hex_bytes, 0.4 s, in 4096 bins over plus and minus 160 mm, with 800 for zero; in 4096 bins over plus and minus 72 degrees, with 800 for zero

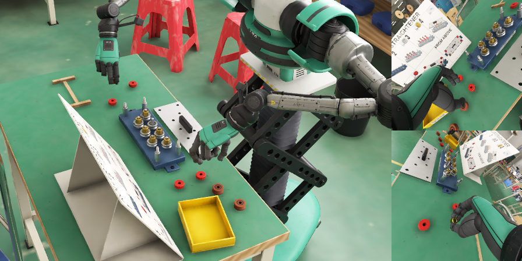R -226 997 1516, 0 100 0, 8 0 -100, 9, tips 15 33 124, 24 58 125, 6 57 125, -10 40 61, -21 40 55. L 86 960 1094, 0 100 0, 99 0 15, 41, tips 15 -19 124, 23 -75 125, 6 -75 125, -10 -40 66, -21 -40 59. Base. Camera 1053, 3 62 78, 100 -5 0

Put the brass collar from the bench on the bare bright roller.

964A3A6978097FF9D9FFF8048297F38017E37F88067ED7F680180B7DE7FC8137DE80080080080080080091A800800800800800800800800800800800800800800800800800800
